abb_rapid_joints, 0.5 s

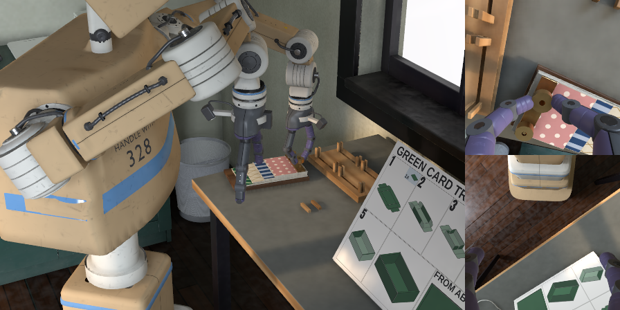R joints 122 -12 -88 90 -84 30 105, 283 22 313, 0 0 -100, 0 100 0, 126, tips 0 -74 146, 0 74 147. L joints 67 82 -88 85 -69 -2 151, 276 583 61, 0 0 -100, -53 -85 0, 17, tips 0 17 145, 0 -17 146. Torso joints 516. Base. Camera 588 -1194 1015, -24 85 -46, 97 26 -2
T_ROB_R: MoveAbsJ [122.2,-12.5,-88.5,90.2,-84.0,30.3,104.7], vmax, fine, tool0;
T_ROB_R: g_MoveTo 126.1;
T_ROB_R: Set_thumb [0.0,-74.4,146.1];
T_ROB_R: Set_index [0.0,73.6,146.7];
T_ROB_L: MoveAbsJ [67.5,81.8,-87.8,85.2,-68.6,-2.0,151.0], vmax, fine, tool0;
T_ROB_L: g_MoveTo 17.5;
T_ROB_L: Set_thumb [0.0,17.1,145.3];
T_ROB_L: Set_index [0.0,-17.0,145.9];
Set_torso [516.3];
Set_base [0.0,0.0,0.0];

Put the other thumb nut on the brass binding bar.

T_ROB_L: MoveAbsJ [66.9,81.6,-88.0,85.2,-67.8,-2.0,151.1], vmax, fine, tool0;
T_ROB_L: g_MoveTo 2.7;
T_ROB_L: Set_thumb [0.0,4.1,139.9];
T_ROB_L: Set_index [0.0,2.9,137.6];
Set_base [0.1,0.0,0.0];
